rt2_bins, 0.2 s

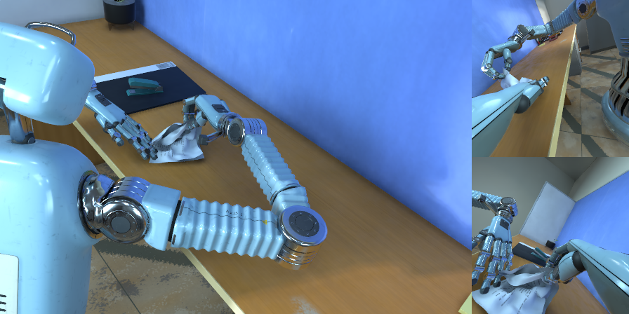R 586 -214 86, 22 40 -89, 79 47 40, 0, tips 16 83 124, 24 100 126, 6 99 126, -11 97 122, -28 100 106. L 525 -1 1, -18 19 -96, 21 96 15, 54, tips 58 -140 61, 29 -204 87, 5 -218 90, -19 -207 87, -45 -175 76. Camera -467 -413 750, 81 5 -58, 13 -99 9

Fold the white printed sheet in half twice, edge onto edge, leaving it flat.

0 121 123 118 117 126 128 255 128 128 128 128 128 128 128 128 128 128 128 128 128 128 128 128 128 128 128 128 128 130 128 128 128 128 128 128 128 128 128 127 129 128 128 128 129
